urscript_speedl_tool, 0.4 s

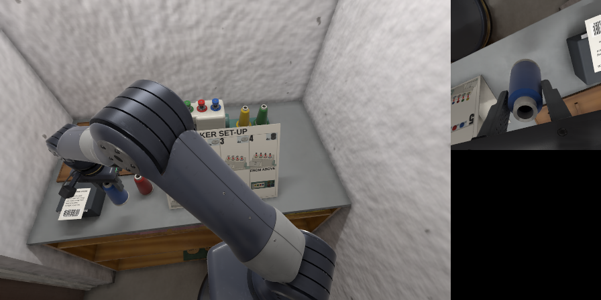R -349 620 308, 0 100 0, -100 0 1, 43. Base. Head -7 54. Camera 817, 0 81 59, 100 0 0

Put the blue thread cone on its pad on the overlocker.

speedl(in_tool([-0.034, -0.053, -0.215, 0.00, 0.00, 0.00]), a=5)
rq_move(178)
set_base([0.000, 0.000, 0.000])
set_head([0.00, 0.00])
